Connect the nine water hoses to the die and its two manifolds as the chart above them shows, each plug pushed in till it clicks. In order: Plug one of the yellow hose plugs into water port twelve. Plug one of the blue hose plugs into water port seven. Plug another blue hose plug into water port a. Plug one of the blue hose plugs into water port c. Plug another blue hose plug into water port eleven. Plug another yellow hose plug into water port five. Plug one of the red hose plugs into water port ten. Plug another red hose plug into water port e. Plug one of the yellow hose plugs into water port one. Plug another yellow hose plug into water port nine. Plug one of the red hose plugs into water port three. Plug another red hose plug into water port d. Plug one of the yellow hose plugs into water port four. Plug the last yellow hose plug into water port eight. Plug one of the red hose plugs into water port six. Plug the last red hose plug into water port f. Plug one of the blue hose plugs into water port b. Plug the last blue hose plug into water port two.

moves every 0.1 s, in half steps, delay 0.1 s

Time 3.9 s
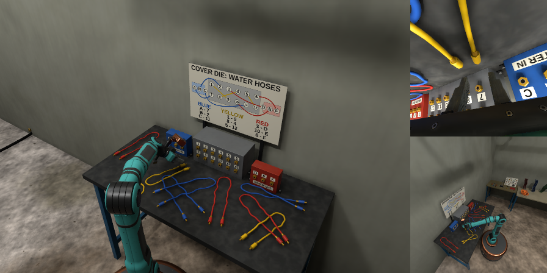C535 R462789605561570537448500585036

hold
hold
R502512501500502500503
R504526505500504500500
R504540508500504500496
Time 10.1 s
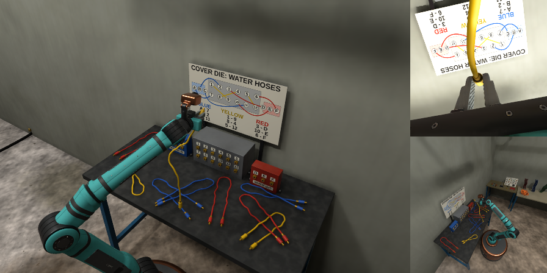C535 R497676547545516588411500546016

R620536439499508502500
R621536437499508502500
R620538439499508502500
R611536441500508500500
R607534443499508502500
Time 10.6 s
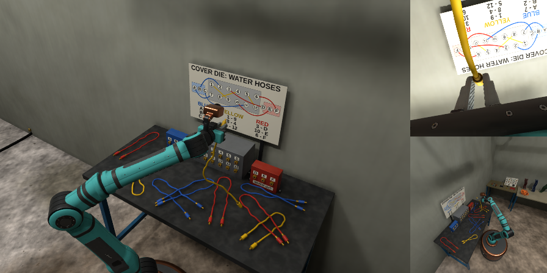C535 R521683534550516585414501550016

R607534443499506502500
R606532444499506502500
R581524456
R544512475500504500500
hold
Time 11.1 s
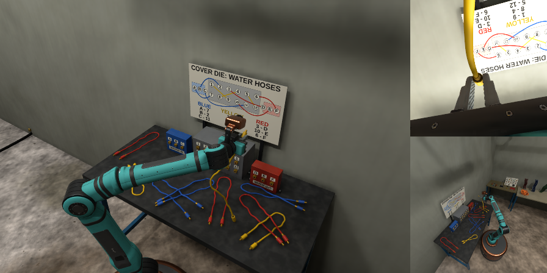C535 R542689523553517583416500554016

hold
hold
hold
hold
hold
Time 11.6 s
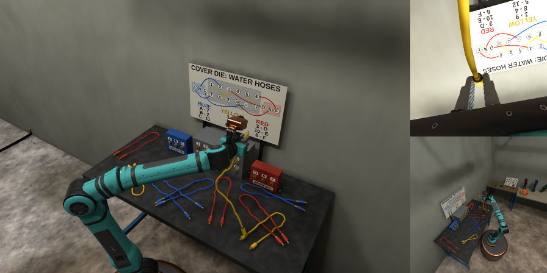C535 R543690523554517583416501555016

hold
hold
hold
hold
hold
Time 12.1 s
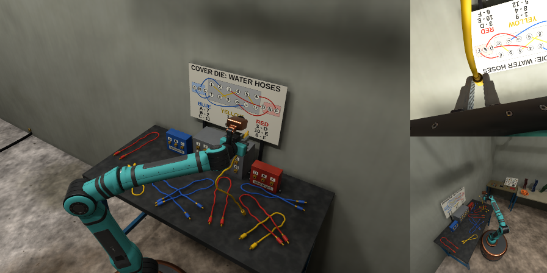C535 R543690523554517583416500555016

hold
hold
hold
hold
hold
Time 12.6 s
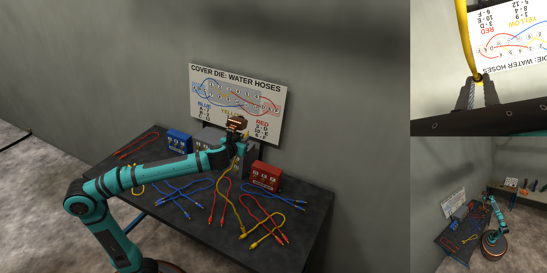C535 R543690523554517583416500555016

hold
hold
hold
hold
hold
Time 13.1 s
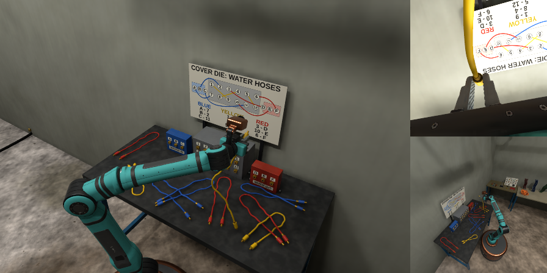C535 R543690523554517583416500555016

hold
hold
hold
hold
hold
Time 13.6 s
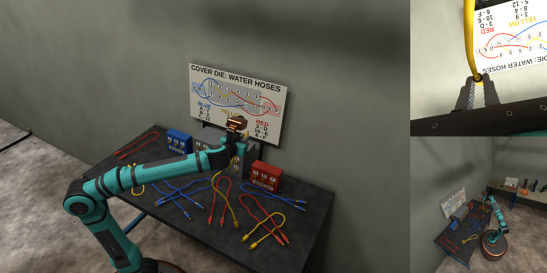C535 R543690523554517583416500555016

hold
hold
hold
hold
hold
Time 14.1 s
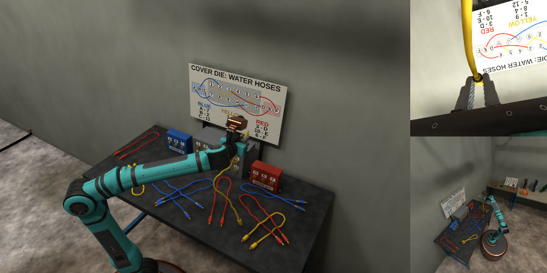C535 R543690523554517583416500555016

R496522509495500504500
R495550521487500508500
R493584539479500512500
R492606548474500516500
R489622555471500517500
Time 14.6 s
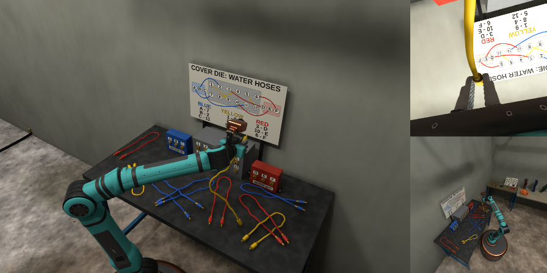C535 R542699527553525581416501555016

R488630560470500518500
R485630560473500518500
R484630562477500516500
R481628562481500514500
R480628564482500512500
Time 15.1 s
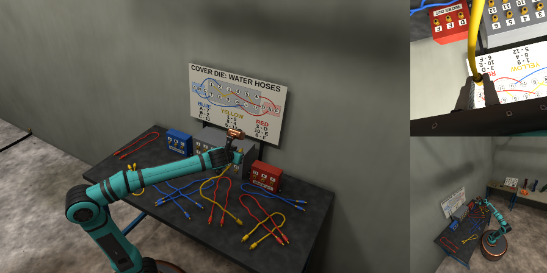C535 R540727541549547574416501555016

R480626564483498510500
R480626564483498510500
R480626561483498510500
R480626561482500512500
R478622560482500512500
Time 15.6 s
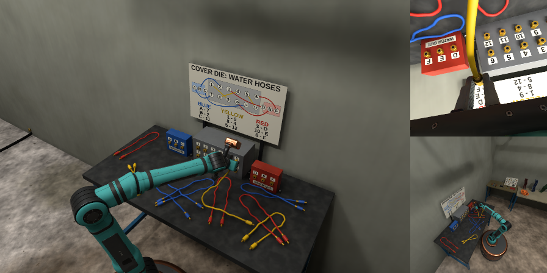C535 R536755555544559567416501554016

R478618557483500510500
R482608551487500508500
R491598542491500506500
R497584532
R504570522
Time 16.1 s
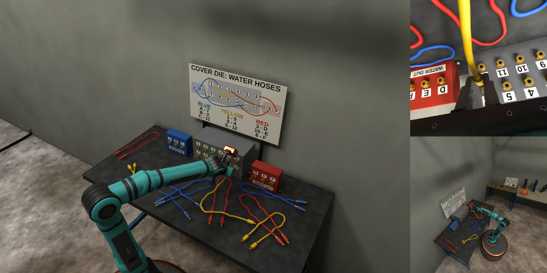C535 R533781567540569560416501555016

R504554515499500502500
R504542508
hold
R500510500
R498500499
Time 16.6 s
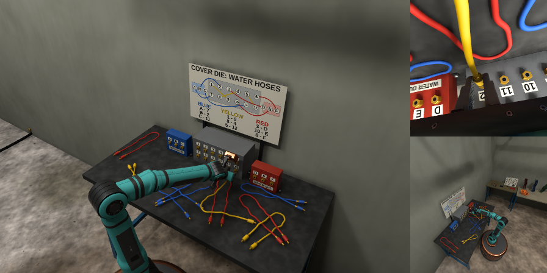C535 R534790569540570560416501555016

hold
hold
R498498499
R501498503
R503498507
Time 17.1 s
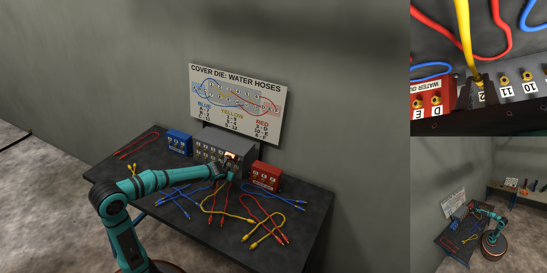C535 R534790569540570560416501555016

R505498511
R506498512
R506496512
R505496511
R503496509
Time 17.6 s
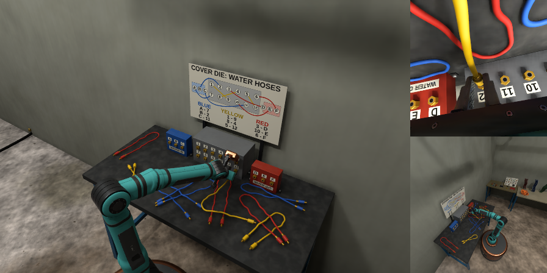C535 R535790572540570560416501555016

R504496508
R506498509
R505498511
R505498511
R505496511
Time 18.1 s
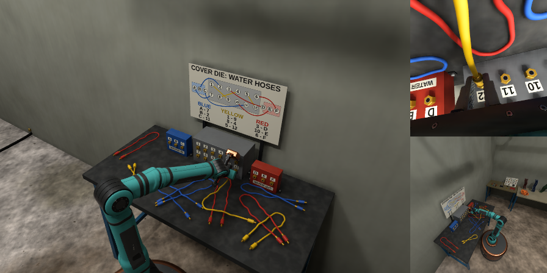C535 R537790574540570560416501555016

R506498512
R508498513
R508498513
R509498516
R509498518
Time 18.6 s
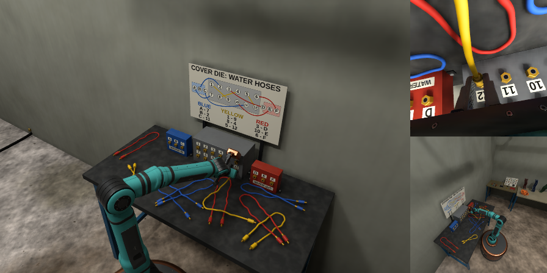C535 R538790576539570559416501555016

R509498516
hold
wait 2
R502498504
R497500498504500498519
hold
